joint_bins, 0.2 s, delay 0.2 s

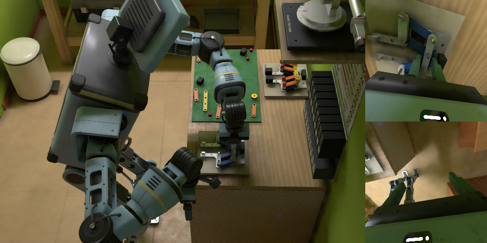R joints 105 87 -66 133 -80 101 -133, 329 -383 221, 0 0 -100, 0 -100 0, 110. L joints 105 6 -96 83 -99 82 -11, 477 -35 46, 0 0 -100, 100 1 0, 26. Torso joints 428. Base. Camera 417 -1182 1563, -7 64 -76, 100 5 -5

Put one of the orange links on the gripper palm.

128 128 128 128 128 128 128 255 134 129 132 132 133 134 129 53 128 128 128 128
